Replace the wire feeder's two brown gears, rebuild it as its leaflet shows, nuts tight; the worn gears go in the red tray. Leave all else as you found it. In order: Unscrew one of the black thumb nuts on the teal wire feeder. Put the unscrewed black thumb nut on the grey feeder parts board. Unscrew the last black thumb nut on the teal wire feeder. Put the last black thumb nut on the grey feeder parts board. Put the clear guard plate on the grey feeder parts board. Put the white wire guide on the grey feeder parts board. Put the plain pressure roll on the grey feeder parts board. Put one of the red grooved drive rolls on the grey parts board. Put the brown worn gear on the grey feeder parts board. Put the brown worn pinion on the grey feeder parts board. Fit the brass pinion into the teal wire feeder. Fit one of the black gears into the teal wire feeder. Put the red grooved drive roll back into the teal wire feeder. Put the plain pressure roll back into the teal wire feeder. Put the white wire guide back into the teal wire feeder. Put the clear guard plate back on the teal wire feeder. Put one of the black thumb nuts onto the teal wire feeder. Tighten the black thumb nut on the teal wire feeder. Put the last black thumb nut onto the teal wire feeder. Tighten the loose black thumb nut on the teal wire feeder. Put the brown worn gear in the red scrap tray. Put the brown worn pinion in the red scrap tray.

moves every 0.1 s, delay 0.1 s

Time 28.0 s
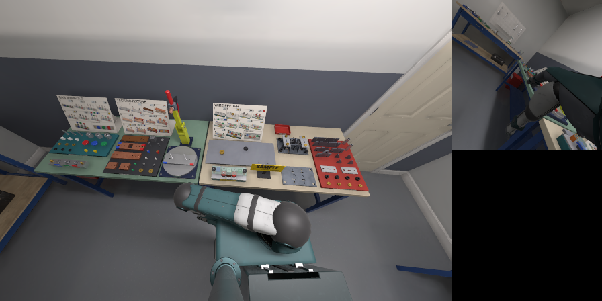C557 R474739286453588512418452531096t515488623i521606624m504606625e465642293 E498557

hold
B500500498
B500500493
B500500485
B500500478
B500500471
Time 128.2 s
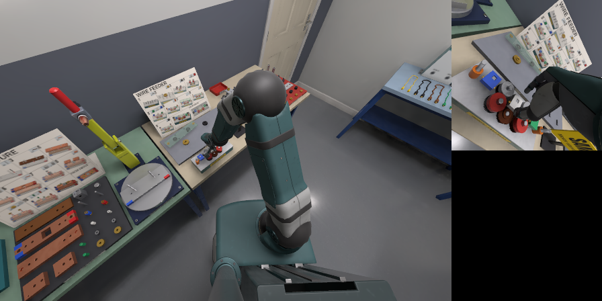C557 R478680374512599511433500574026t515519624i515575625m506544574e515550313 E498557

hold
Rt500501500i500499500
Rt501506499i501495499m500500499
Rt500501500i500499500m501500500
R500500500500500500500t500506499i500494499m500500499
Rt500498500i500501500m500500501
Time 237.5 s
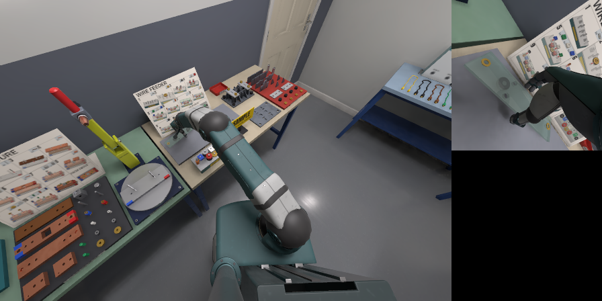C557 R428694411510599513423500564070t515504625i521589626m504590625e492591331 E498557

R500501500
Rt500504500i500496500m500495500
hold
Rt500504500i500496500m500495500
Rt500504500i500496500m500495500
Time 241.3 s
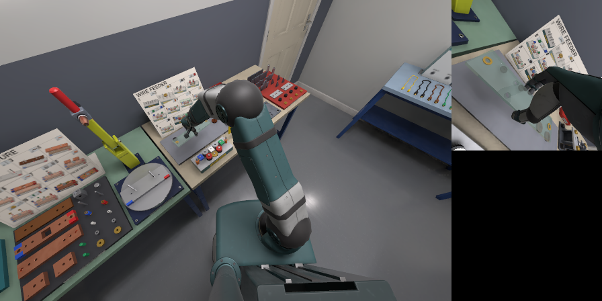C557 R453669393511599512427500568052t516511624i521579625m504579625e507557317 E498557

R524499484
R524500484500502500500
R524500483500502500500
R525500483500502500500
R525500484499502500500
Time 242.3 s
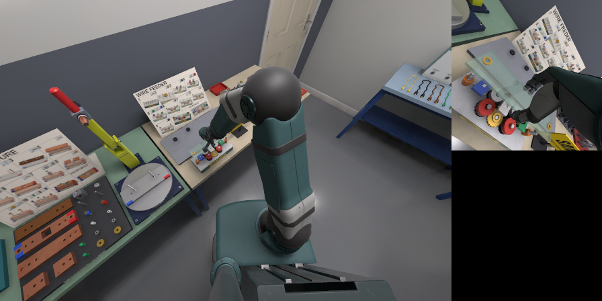C557 R478670375512599511432500574052t516511624i521579625m504579625e519545307 E498557

R508504496
R504505498
R501508499499501500500
R501509500
R500507500500500500500
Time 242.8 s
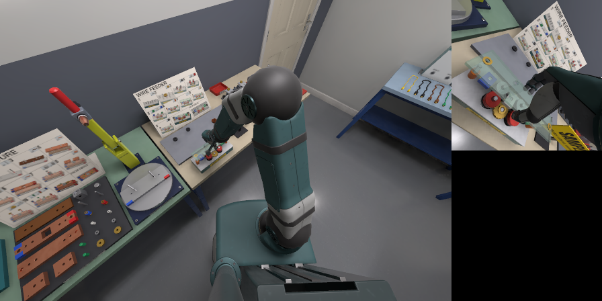C557 R480673373513599510433501574052t516511624i521579625m504579625e519546308 E498557

R500505500
hold
hold
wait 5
R500500499
R499501498
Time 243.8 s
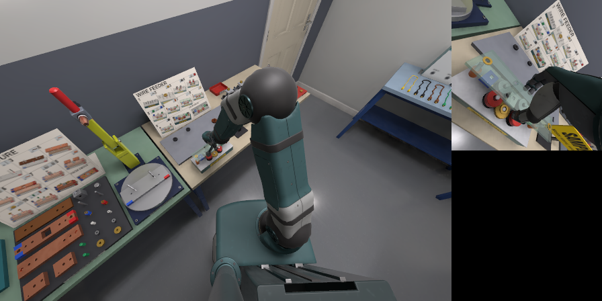C557 R480675374513599510433501574052t516511624i521579625m504579625e518547310 E498557

hold
hold
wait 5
R499499499
R499499498500499500500
R499501499
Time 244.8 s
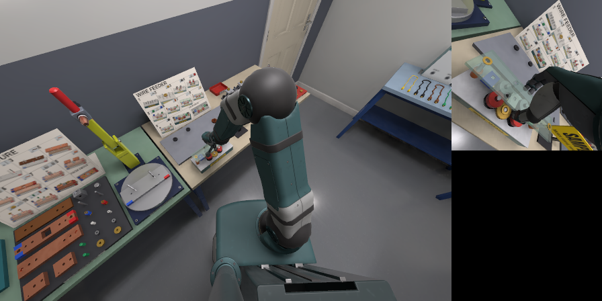C557 R480676373513599510433501574052t516511624i521579625m504579625e518547309 E498557

R500503500
R500505500
R500505500
R500506500
R500507500
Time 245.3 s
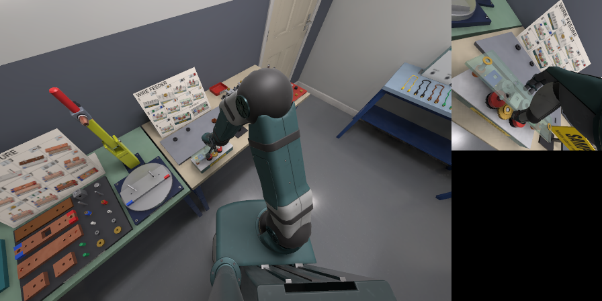C557 R480678373513599510432501574052t516511624i521579625m504579625e517548311 E498557

R500509500
R500509500
R501508500
R501507500
R500504499
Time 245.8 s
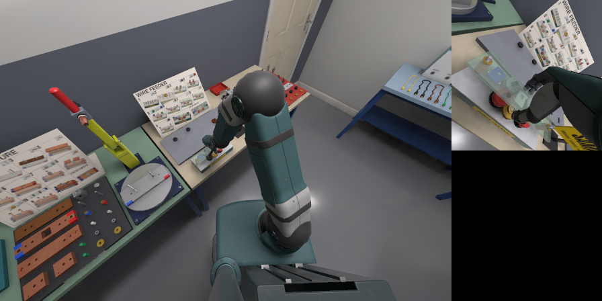C557 R480683373513599511433501574053t516511624i521579625m504579625e515551314 E498557

hold
R500500500
hold
hold
hold
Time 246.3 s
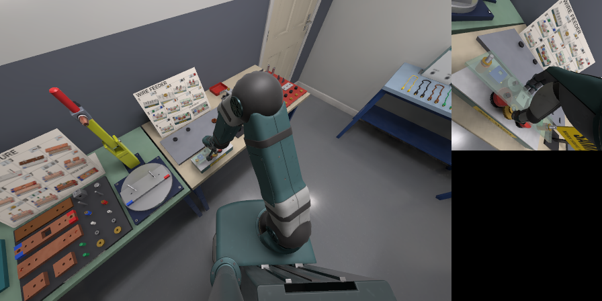C557 R480683373513599511432501574053t516511624i521579625m504579625e515552315 E498557

hold
Rt500511499i499494499m500496499
Rt500501500i500499500m500499500
Rt500498500i500502500m500502500
Rt500496500i500504500m500504500
Rt500492500i500510500m500510500
hold
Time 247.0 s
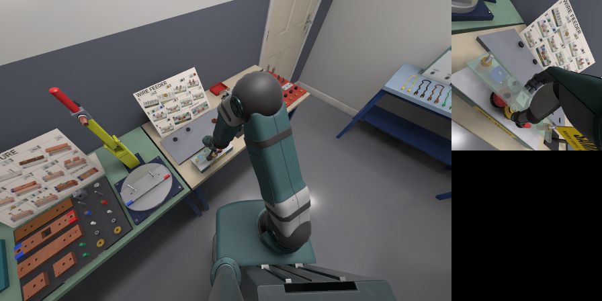C557 R480683373513599511432501574059t516508624i521582625m504582625e515552315 E498557

Rt500497500i500505500m500505500
Rt500501500
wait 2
R500497500
R500493500
R501489499
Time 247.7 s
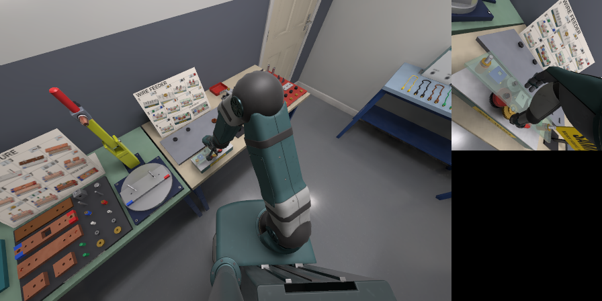C557 R480683373513599511432501574070t515504624i521589625m504589625e515551314 E498557

R501485499
R500487500
R500491500
R500496501
hold
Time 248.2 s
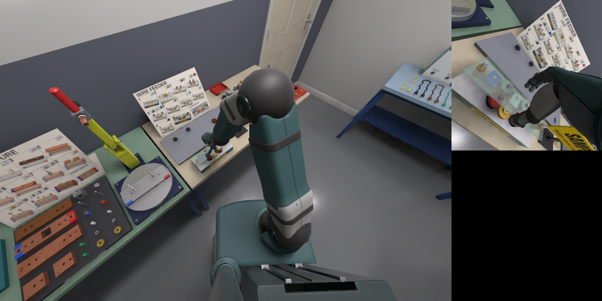C557 R480677372513599511432501574070t515504624i521589625m504589625e517548310 E498557

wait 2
Ri500501500m500499500
Rt500496501i499505501m500487497
Rt500490500i497511500m501466481
Rt500486499i495513499m502460463
Rt500488498i496510498m502470459
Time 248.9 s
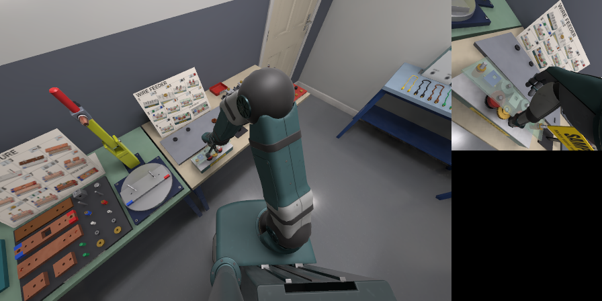C557 R480677373513599510432501574069t515494624i518601625m505555606e517547310 E498557

Rm501488472
hold
Rm500499494
Rm500500496
R498498501
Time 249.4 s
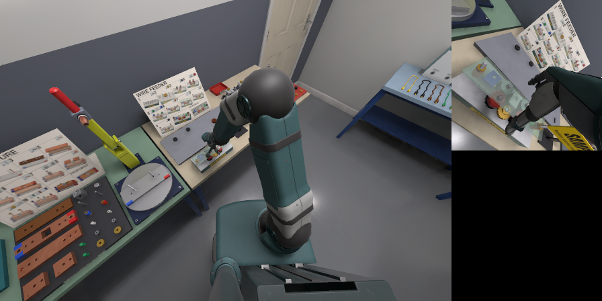C557 R480677373513599510432501574071t515488623i516605624m506543576e517547310 E498557

R494495502500499500500
R485494506500499501500t500512501i499488501
R473495512499499502500
R463497518498500503500t500514501i500487501
R455498521497500503500t500512500i500489500
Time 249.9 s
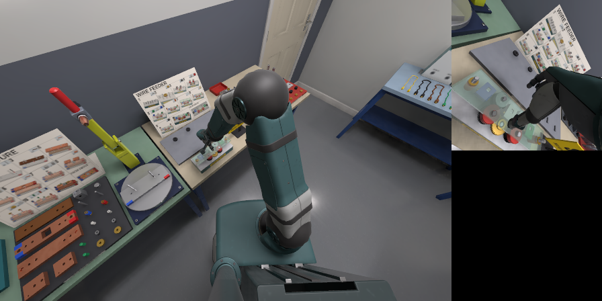C557 R471674377511599510432500573055t515498624i515593625m506544575e515548311 E498557

R451499522497500503500t500513500i500488500
R450500522498500503500t500512500i500490500
R450500522498500503500t500501500i500499500
R450499522498501504500t500505500i500495500m500500499
R451500521498501504500t500502500i500495500
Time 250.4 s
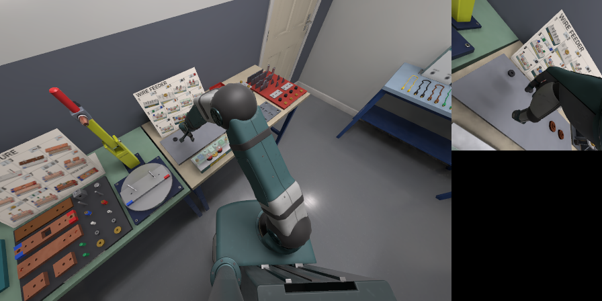C557 R441674390505600503432501573035t515512624i515580626m506544574e502562319 E498557

R453503521498501504500t500503500
R458509519499501504500t500504500
R466517515499502503500t500505500i500494499
R477525510499501502500t501512499i501487498m500500497
R486532506t500501500i500501500m500500501
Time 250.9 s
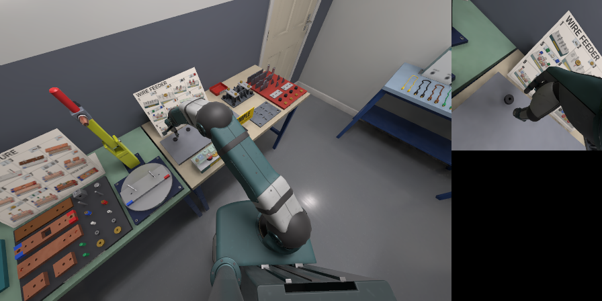C557 R422680399501600500434501575025t515518624i515573625m506543573e493576324 E498557

R493531503
R497522501
R500512500
hold
hold
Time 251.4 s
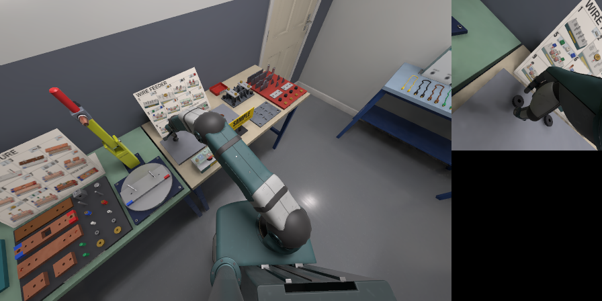C557 R419691400500600500433500575025t515519624i515575625m506543574e489588327 E498557

hold
Rt500503500i500497500
R500500500t500509499i500491499m500500498
Rt500504499i500496499m500500499
Rt500499500i500501500m500500501
Rm500500501
hold
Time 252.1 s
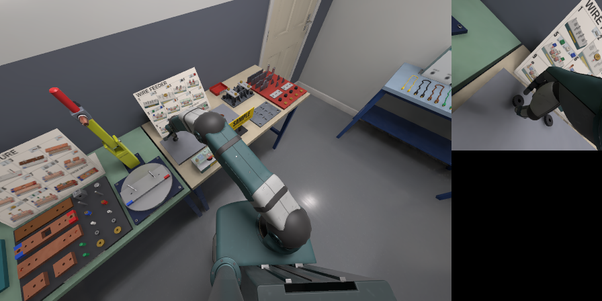C557 R419691400500600500434500575020t515522624i516572625m506543574e489588327 E498557

hold
R500505501t500499500
R499509502
R499511501
R499509500
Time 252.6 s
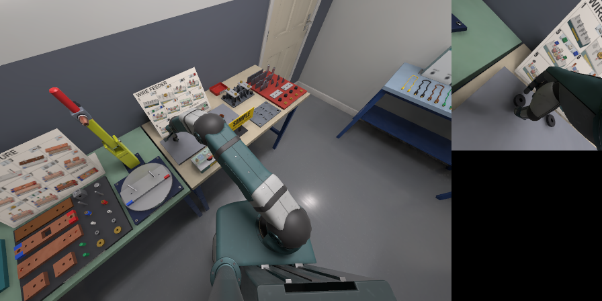C557 R419694401500600500434500575022t515521624i516573625m506543574e489590328 E498557

R500505500
hold
hold
Rt500505500i499496500
hold
Ri500495500
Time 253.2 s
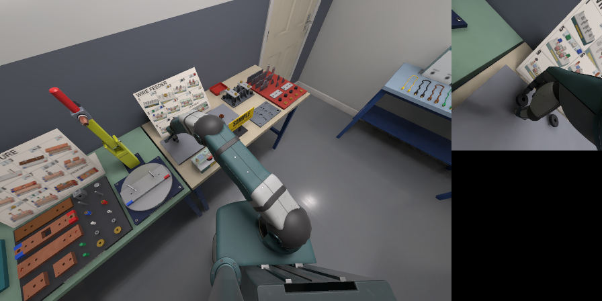C557 R419696401500600500434500575019t515523624i515571625m506543574e488591328 E498557

Rt500504500i500495500
Ri500495500
Rt500499500i500497500
Rt500504499i501495499
Rt501509498i502491497m500500497
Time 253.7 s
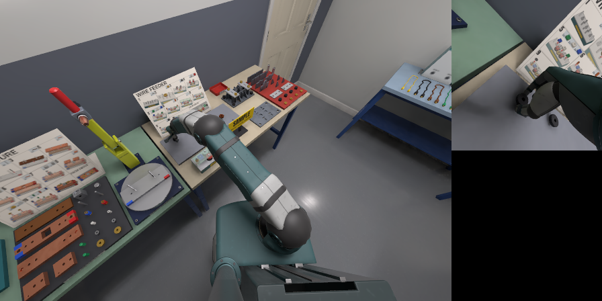C557 R419696401500600500434500575015t515525624i515567626m506543574e488591328 E498557

Rt501514497i502488496
Rt501513497m500500497
Rt501513497i501489497m500500497
Rm500500497
Rm500500497
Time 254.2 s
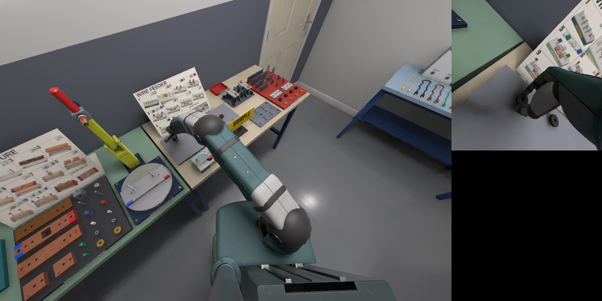C557 R419696401500600500434500575013t515526624i516565625m506543570e488591328 E498557

R500499500
R500496500m500500497
R500490500
R500482500m500500497
R501474499
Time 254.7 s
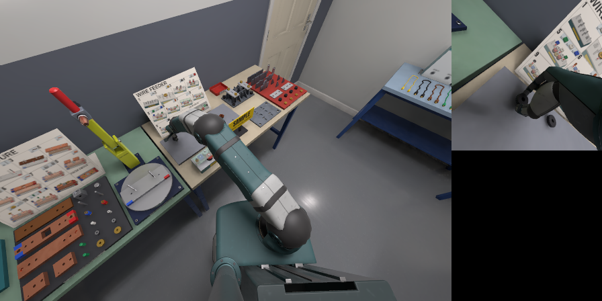C557 R419693401500600500434500575013t515527624i516565625m506543565e489590328 E498557

R502465497
R505459495m500501499
R510463490
R515472483
R522482475
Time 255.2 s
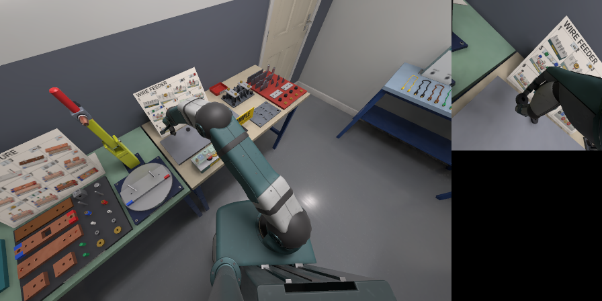C557 R422675397500600500434500575013t515527624i516565625m506544563e493576323 E498557

R529489469
R533495464
R535499462
R535501461
R535501461
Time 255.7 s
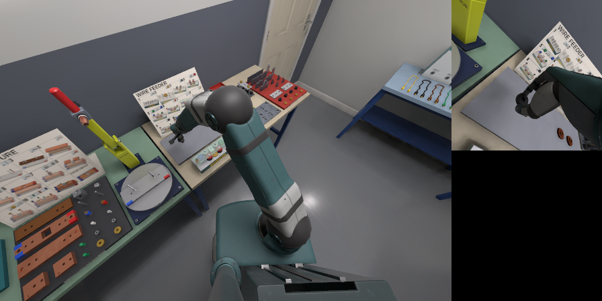C557 R440671377500600501434499575013t515527624i516565625m506544563e504555311 E498557

R536500460
R535501461
R532503465
R526504471
R517506481
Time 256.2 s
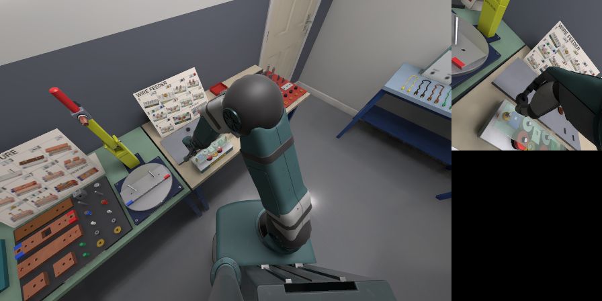C557 R457671359500600501434499575013t515527624i516565625m506544563e511546303 E498557

R509506490
R504504496t502513496m500501499
R501501499
hold
hold
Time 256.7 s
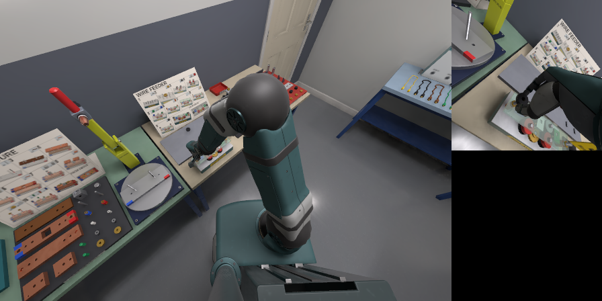C557 R460673354500600500434500575013t516527624i516566625m506545562e512545301 E498557

R500502501499502501500
R501503501498503501500
R501504500
R500505500
R500505500
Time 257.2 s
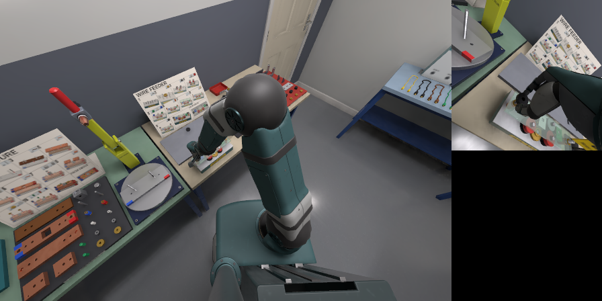C557 R461675355499600498436501577013t516527624i516566625m506545562e511546303 E498557

R500505500
R500506500
R500507500
R500504500500501501500
hold
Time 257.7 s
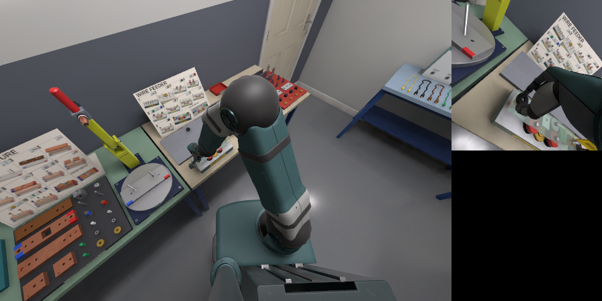C557 R461678355499600498436501577013t516527624i516566625m506545562e510547304 E498557

R500500500500500500500
hold
Rt501509498i501491498
Rt500503499i500497499
Rt500499500i500501500
Rt500497500i500503500
Rt500495500i500505500
Rt500488500i500513500m500499505
Rt500491500i500510500m500498507
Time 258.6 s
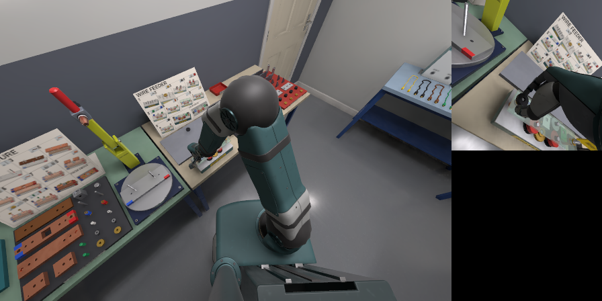C557 R460678355499600498436500577018t515524624i515569625m506545562e510547304 E498557

Rm500498507
Rm500500506
Rm500500505
hold
hold
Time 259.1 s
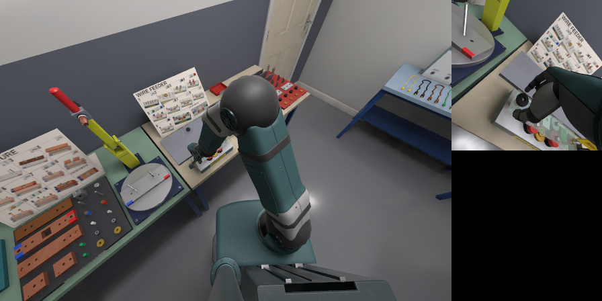C557 R460678355499600498436500577031t515515624i515579625m506543572e510547305 E498557

R503500497500499500500
R506500493501498499500
R506500492501498499500
R507501493
R515501497500501500500
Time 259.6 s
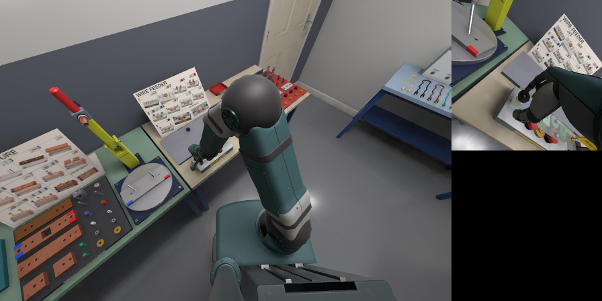C557 R462678352500600499435500576032t515515624i515579625m506543574e510547304 E498557

R523501500500504500500
R523500494i500494500
R517500486i500492500
R503500484500498499500
R489501487500495499500i500499500
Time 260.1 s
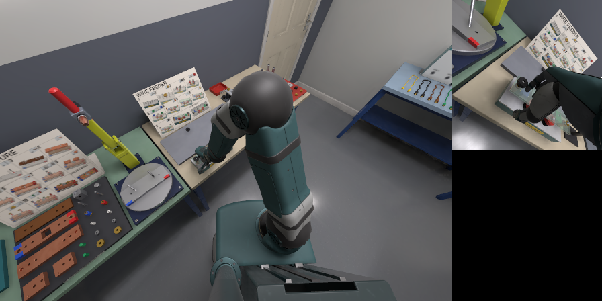C557 R471678349500600500437500578031t515514624i515579625m506543574e514544302 E498557

R479501490500494500500i501502500
R473501493500494500500t500500501i501506501
R474501504i501510501
R482501514i500511501
R498500516499503500500
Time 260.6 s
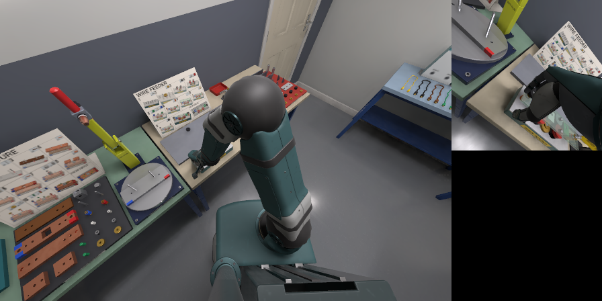C557 R462678346500600500431500572031t515514624i516577625m506543574e510545301 E498557

R511499514500505500500i499500500
R520500510500505500500i499497500
R525500505500505500500
R524500496500504500500i500492500
R518500487i501491500
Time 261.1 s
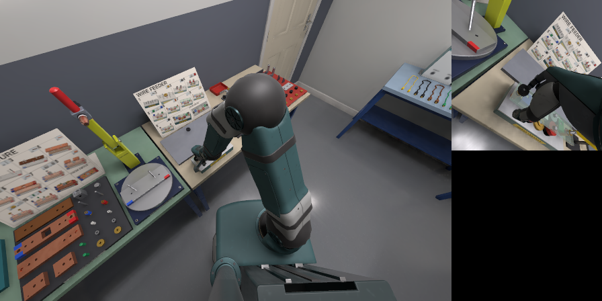C557 R469678351500600500437500578034t515514625i514584626m506543574e514545303 E498557

R503500484500498500500i501493500
R489500487500495500500i500499500
R480500490500494500500i500502500
R474501493500493500500i501507500
R474501504i500510501
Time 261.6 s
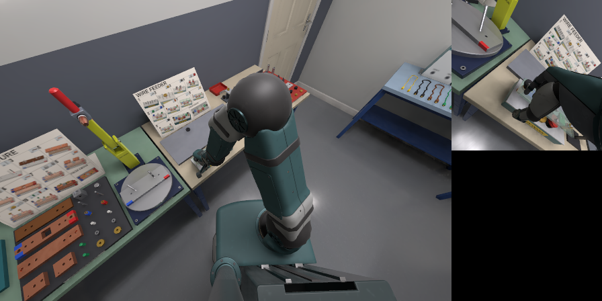C557 R467678345500600500433500574027t515514625i515571625m506543574e512544301 E498557

R481501514i500511501
R498500516500503500500i500506500
R512499514500505500500i500501500
R520500510500506500500i500498500
R524501506500505500500i499495500
